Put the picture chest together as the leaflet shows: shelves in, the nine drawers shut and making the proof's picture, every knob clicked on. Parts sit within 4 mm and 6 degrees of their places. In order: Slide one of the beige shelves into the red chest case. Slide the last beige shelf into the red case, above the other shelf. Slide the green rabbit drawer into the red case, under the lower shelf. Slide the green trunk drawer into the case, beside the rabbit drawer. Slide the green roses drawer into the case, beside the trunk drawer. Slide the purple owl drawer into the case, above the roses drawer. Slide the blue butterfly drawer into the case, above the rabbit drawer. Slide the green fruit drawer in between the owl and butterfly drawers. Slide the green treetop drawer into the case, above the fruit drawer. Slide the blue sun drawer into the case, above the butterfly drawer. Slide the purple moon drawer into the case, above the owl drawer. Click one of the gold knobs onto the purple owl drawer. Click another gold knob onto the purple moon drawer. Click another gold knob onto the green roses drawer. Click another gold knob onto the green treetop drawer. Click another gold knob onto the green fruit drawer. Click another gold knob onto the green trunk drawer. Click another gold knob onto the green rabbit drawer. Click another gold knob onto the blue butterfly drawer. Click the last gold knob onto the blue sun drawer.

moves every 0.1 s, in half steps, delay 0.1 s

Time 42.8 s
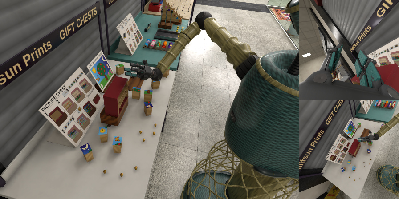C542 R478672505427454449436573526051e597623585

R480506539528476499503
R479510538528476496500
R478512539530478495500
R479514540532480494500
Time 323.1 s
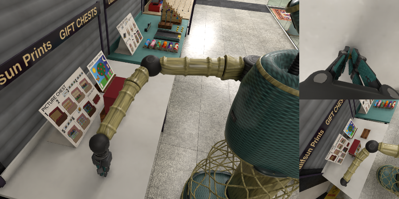C542 R454746379500600500403500523010e509649478

hold
hold
R503480512501498502500
R507462529502496506500
R515456559506494513500
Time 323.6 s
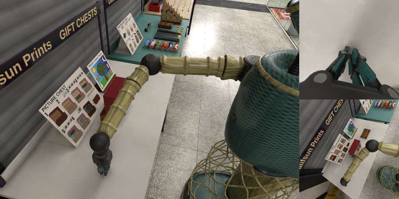C542 R454744381499600501403498522009e509648479

R524466584509492518500
R526468593511490524500e521448589
R524468592511488528500
R521468582513488530500
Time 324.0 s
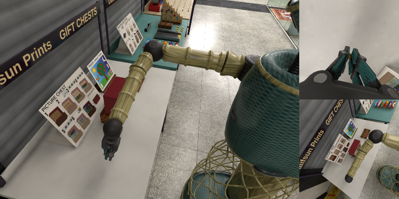C542 R458736396485599506403484516009e512636496

R517470570512490533500
R516470561510492537500
R518470557509494535500e524472551
R519468554507496536500
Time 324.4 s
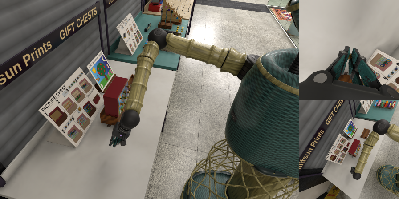C542 R463729414456589511411455505009e518626510

R518468553505498537500
R516468554505498537500
R519470557505500537500
R520468559505502537500e525504546
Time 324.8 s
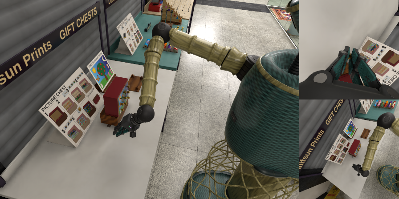C542 R467722427433573513426432502009e523621521

R519466562504504538500
R520466563504504538500
R520464563505504540500
R520466566505506540500
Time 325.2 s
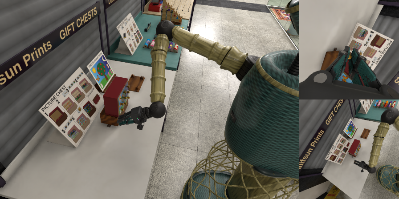C542 R472714440415551516449414501009e530622532

R520468571504506538500
R520468573504506538500
R520468573503506537500e532520546
R516472564503506534500
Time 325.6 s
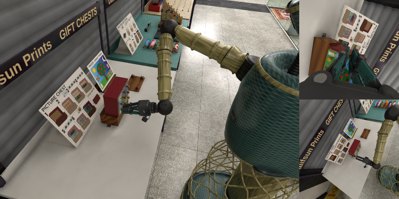C542 R476706456405524520475403501009e536623542

R511480553503506529500
R505488537502504525500
R501492523500504519500
R497496514500502512500
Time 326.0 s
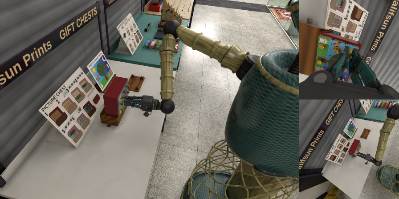C542 R478702466403504522496400500009e541627549

R493498507502502506500
hold
R497500499501500502500
hold
